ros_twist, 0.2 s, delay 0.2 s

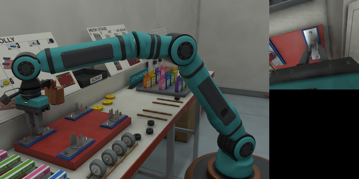R 690 636 63, 0 0 -100, 100 -3 0, 29. Base. Camera 38 1196 447, 41 -86 -30, -90 -43 -2

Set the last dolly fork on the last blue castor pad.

twist: {linear: {x: 0.000, y: 0.000, z: 0.000}, angular: {x: 0.00, y: 0.00, z: 0.00}}
gripper: {position: 0.044}
cmd_vel: {linear: {x: 0.000, y: 0.000}, angular: {z: 0.00}}
